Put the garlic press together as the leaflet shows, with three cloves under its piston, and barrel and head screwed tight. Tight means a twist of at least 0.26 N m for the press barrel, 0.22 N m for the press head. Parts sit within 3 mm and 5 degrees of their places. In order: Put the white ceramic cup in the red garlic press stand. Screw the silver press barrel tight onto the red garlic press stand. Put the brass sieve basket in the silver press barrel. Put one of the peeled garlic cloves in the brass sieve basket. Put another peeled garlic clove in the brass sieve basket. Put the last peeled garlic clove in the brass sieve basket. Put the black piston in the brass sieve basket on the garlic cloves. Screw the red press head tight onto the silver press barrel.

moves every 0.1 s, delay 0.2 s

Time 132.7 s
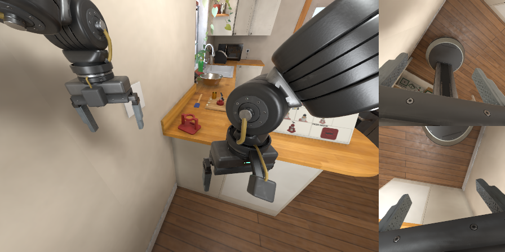C536 R526574290499600500401499490110e588484297 L453551318500600500599500511110e424466254 E494536

hold
B500500497
B501500488
B503500475
B504500462
R502500501 B505500451
L503500501 B505500441
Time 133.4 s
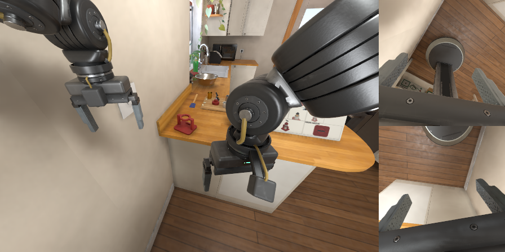C536 R526574290500600500401500490110e588484298 L453551318500600500599500511110e425466254 E494536

B506500433
R501500499 B507499427
B508499424
B508499422
B508499421
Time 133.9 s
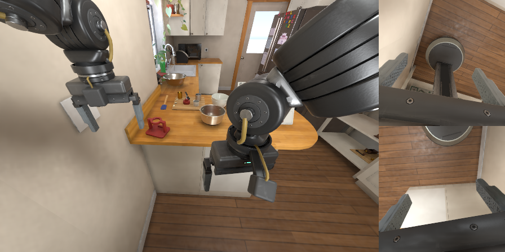C536 R526574290499600500401499490110e586484299 L453551318500600500599500511110e424466252 E494536

B507499424
B507499427
B506499434
B505500444
B504500454
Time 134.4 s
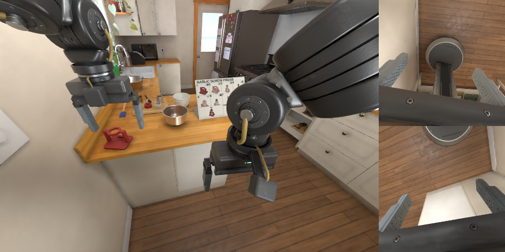C536 R526574290499600500401499490110e586484299 L453551318500600500599500511110e424466252 E494536

B504500464
B503500476
R499500500 L498500500 B501500489
L498500499 B504500498
B511500503
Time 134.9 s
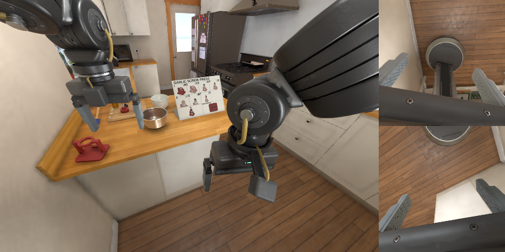C536 R526574290499600500401499490110e588484297 L453551318500600500599500511110e425466254 E494536

B521500506
R499501504 B531500508
B540500510
B549500512
B555501514
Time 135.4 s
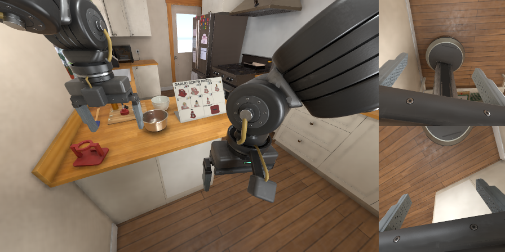C536 R526574290499600501401499490110e588485299 L453551318500600501599500511110e424466255 E494536

B561501515
B565501515
B568501514
B571501516
B571501516
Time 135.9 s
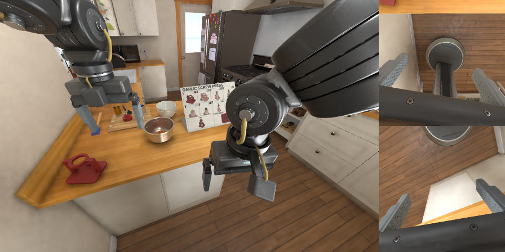C536 R526574290499600500401499490110e588485298 L453551318500600500599500511110e424466254 E494536

B570501516
B566501514
B563501514
B557501512
B550501510
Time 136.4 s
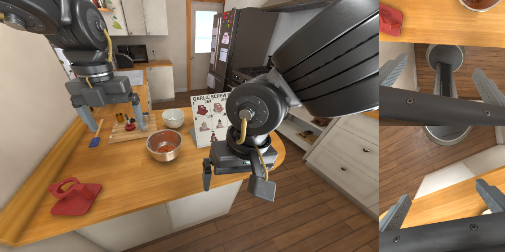C536 R526574290499600500401499490110e589484293 L453551318500600500599500511110e425466250 E494536

B542500508
B534500507
B524500506
B515500504
hold
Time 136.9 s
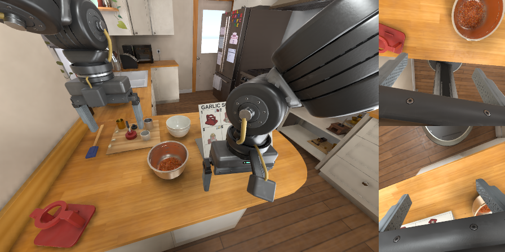C536 R526574290499600500401499490110e588484295 L453551317500600500599500511110e425466252 E494536

hold
hold
hold
hold
hold
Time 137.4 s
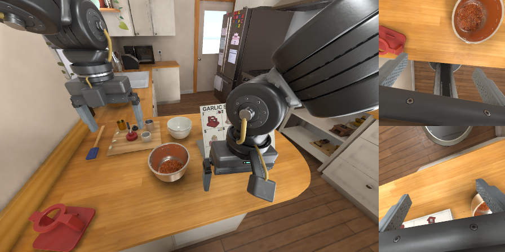C536 R526574290499600500401499490110e588485298 L453551318500600500599500511110e424466254 E494536

hold
hold
hold
R500498500 L500498500
R500494500e500494500 L500494500e500494500
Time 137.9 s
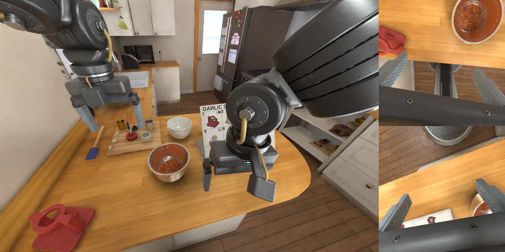C536 R526574290499600500401499490110e588485297 L453551318500600500599500511110e424466254 E494536

R500488500e500487500 L500488500e500487500
R500482500e499481501 L500482500e500481501
R500477499e500478500 L500477499e500478500
R500472499e502476498 L500472499e501476498
R500473500e502476498 L500473500e501477498
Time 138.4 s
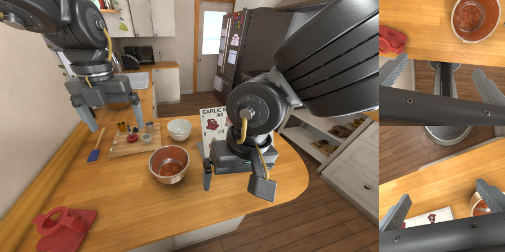C536 R526574290499600500401499490110e588484297 L453551318500600500599500511110e424466253 E494536

R500476500e501477499 L500476500e500478499
R500478500e500478500 L500478500e500478500
R500478500e500478500 L500478500e500478500
R500477500e500477499 L500477500e500478500
R500478500e500478500 L500478500e500478500
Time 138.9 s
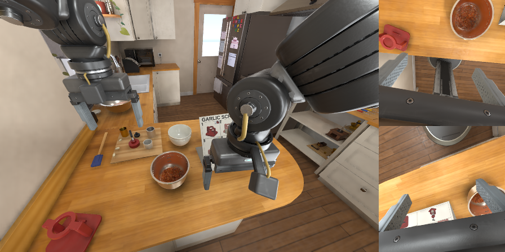C536 R526572290499600500401499490110e589485296 L453550318500600500599500511110e425467253 E494536

R500478500e500478500 L500478500e500478500
R500479500e499479501 L500479500e500478501
R500479500e500478501 L500479500e500478500
R500479500e500478500 L500479500e500478500
R500478500e500478500 L500478500e500478500
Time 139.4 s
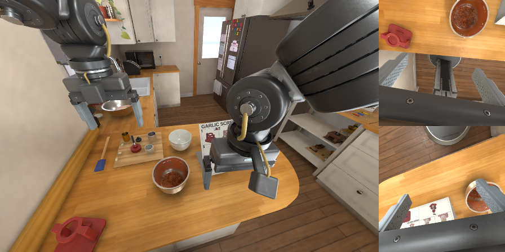C536 R526572290499600500401499490110e589485296 L453550318500600500599500511110e425467253 E494536

R500477500e500478500 L500477499e500478500
R500477499e500478500 L500477499e500478500
R500479500e500478500 L500479500e500478500
R500480500e500479500 L500479500e500479501
R500480500e500479501 L500480500e500479501
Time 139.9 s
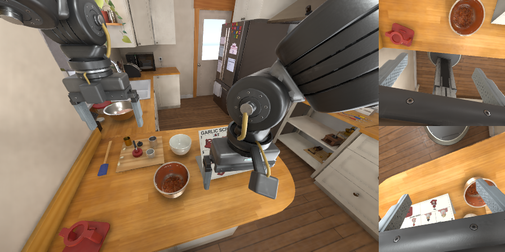C536 R526572290499600500401499490110e589485296 L453549317500600500599500511110e425467253 E494536

R500482500e499480502 L500482500e499479502
R500487500e498483504 L500488500e499482503
L500494500
hold
hold
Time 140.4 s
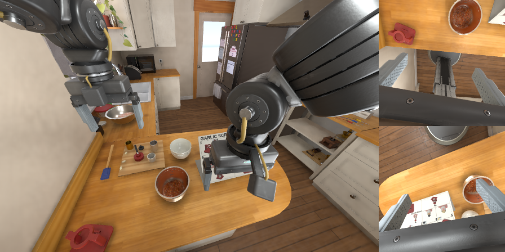C536 R526574290499600500401499490110e588485297 L453551318500600500599500511110e424466254 E494536

hold
hold
R508501505500510500464 L504496493500494500500e495500498
R518503512500522499500 L509493486500489500500e489500496
R530505520500535499500 L513491481500484500500e486500495
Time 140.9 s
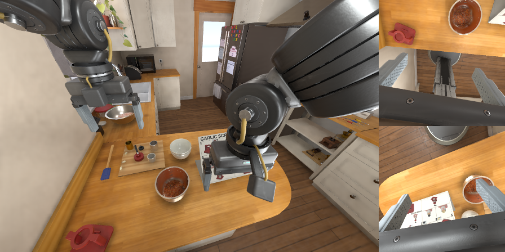C536 R526574290499600500400499490110e588485297 L453551318500600500599500511110e424466254 E494536

R538507524500544500500 L515490479500483500500e486501496
R543508528500551500500 L516490478500482500500e486502497
R545509529501553500500 L516490479500482500500e488502499
R545509530501554499500 L515490479499482500500e489502501
R544509530501554499500 L514490478499482500500e491503502
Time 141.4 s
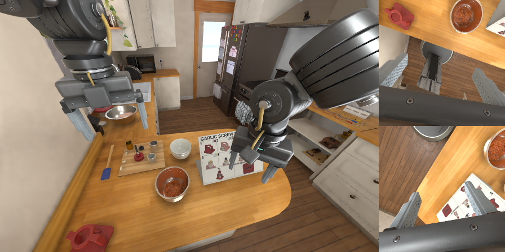C536 R543577302500600499418500557074e602490296 L460547308500600501592500539110e418466252 E494536

R543508530500554499500 L513490478500482500500e491503503
R543508530500553499500e527512487 L514490479500482500500e493503504
R544508531501554499500e523510487 L515489478500482500500e494503506
R545509531501554499500e521513490 L515490478499482500500e496503506
R544508530501554499500e520517494 L513491481499484500500e497503507
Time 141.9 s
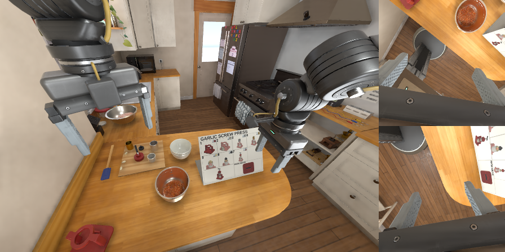C536 R565582316500600499498501600074e620499292 L467542297500600501575500566110e414467253 E494536

R544508530501554499500e518517496 L511493485499487500500e498503508
R543508531501553499500e515516497 L506495491500492500500e499502506
R540508528501549499500e509509497 L502498496
R532507523501540499500e503502497
R523504517501529499500e501500498
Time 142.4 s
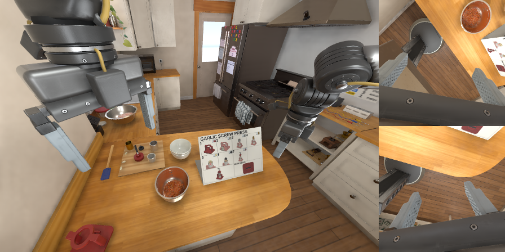C536 R587586331499600499579501561074e629507289 L472538289500600500559500581110e412469256 E494536

R512501509501516499500
hold
hold
hold
hold
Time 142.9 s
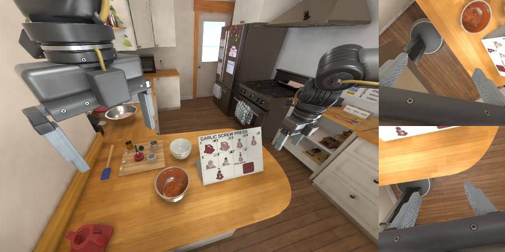C536 R595588337500600500596501529074e631508288 L472538289500600500559500581110e412469256 E494536

hold
hold
R499499501 L500500500
hold
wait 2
B500500502
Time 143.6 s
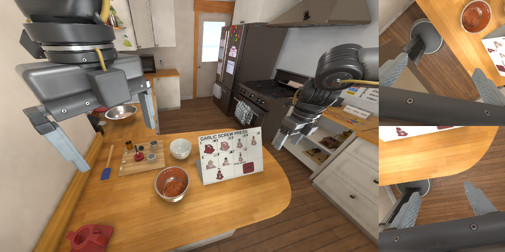C536 R595588337500600500595500530074e631508288 L472538289500600500559500581110e412469256 E494536

B501500507
B502500515
B503500523
B504500532
B505500539
R498500501 L498500500 B506500546
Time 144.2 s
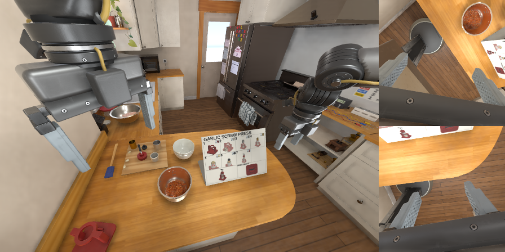C536 R595588337500600500595500530074e630508289 L472538289500600500559500581110e412469256 E494536

L498500500 B507500553
B508500560
B509500564
R498499500 B510501569
B510501574
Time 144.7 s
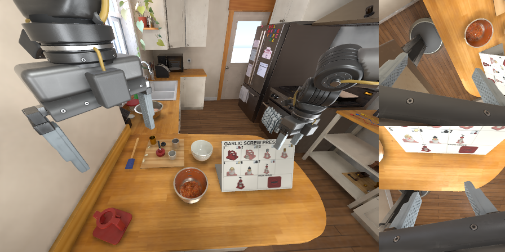C536 R595588338500600500595500530074e630508288 L472538289500600500559500581110e412469256 E494536

L498500500500499500500 B510501578
R499500500 B511501581
B512501584
B512501585
B511501585
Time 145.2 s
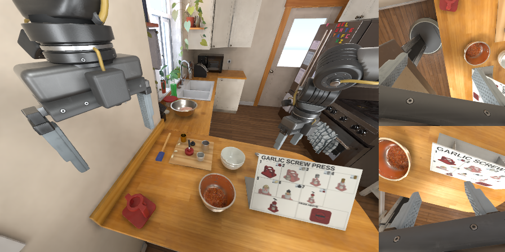C536 R595588338500600500595500530074e630508288 L472538289500600500558500581110e412469256 E494536

B511501585
R499499499 B511501585
B511501584
B511501581
B511501579
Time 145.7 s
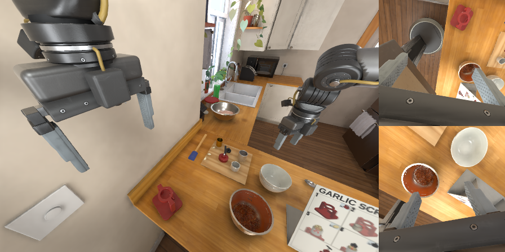C536 R595588338500600500595500530074e630508288 L472538289500600500558500581110e412469255 E494536

B510501574
R501500499 B510501571
B509501564
B508501559
B507500553
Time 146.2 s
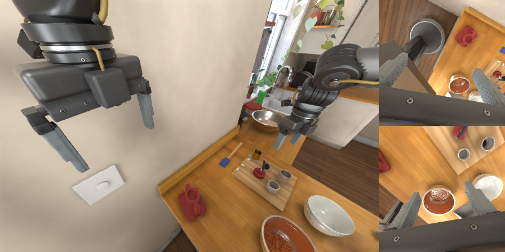C536 R595588338500600500595500530074e630508288 L472538289500600500558500581110e412469255 E494536

B506500546
L501500499 B505500539
R501500499 B504500533
B503500524
B502500516
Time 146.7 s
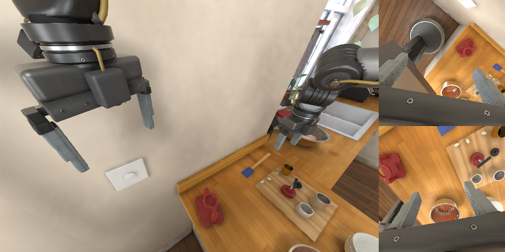C536 R595588338500600500595500530074e630508288 L472538289500600500558500581110e412469256 E494536

R502499498 L502499499500501500500 B502500508
hold
hold
hold
hold
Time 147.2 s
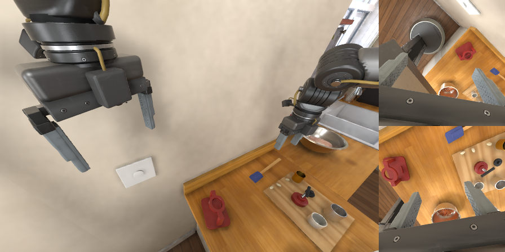C536 R595588337500600500595500530074e631508288 L472538289500600500559500581110e413469256 E494536

hold
hold
E490505
E466517
E432534
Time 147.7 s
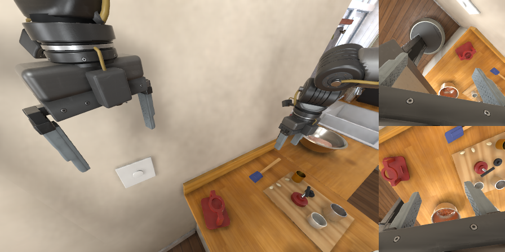C536 R595588337500600500595500530074e631508288 L472538289500600500559500581110e413469256 E494536

E401549
E381559
E379560
E395552
E427536
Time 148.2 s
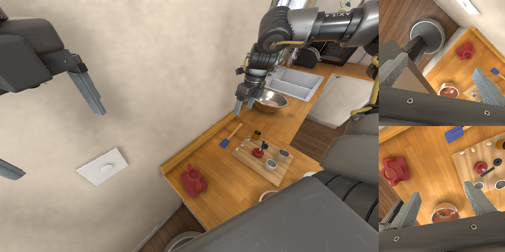C546 R551584365500600500579500561074e601504331 L452534277500600500527500596110e408465225 E474546

hold
hold
hold
hold
hold
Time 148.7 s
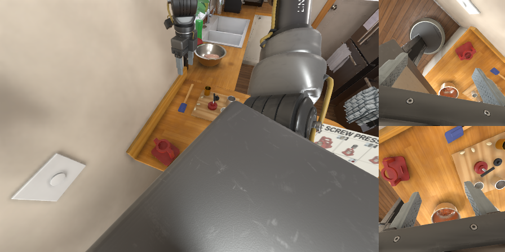C557 R496580377500600500550500586074e555501365 L438530258500600500489500599110e416461193 E452557

hold
R501501500
R507508501500503500500
R514516502500508500500
R523527504500513500500
R530534506500516500500
R536540507500518500500
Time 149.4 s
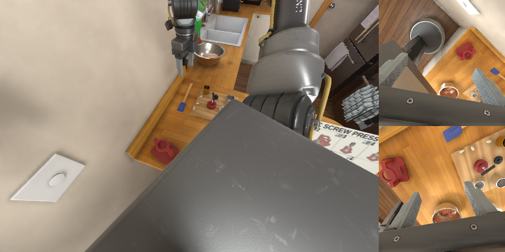C557 R498583377500600500554500584074e557503366 L438530258500600500488500599110e417461193 E451557

R536541507500519500500
R536542506500519500500e529533502
R536543506500519499500
R536542506501520500500e531541498
R535541506501520500500e532546496
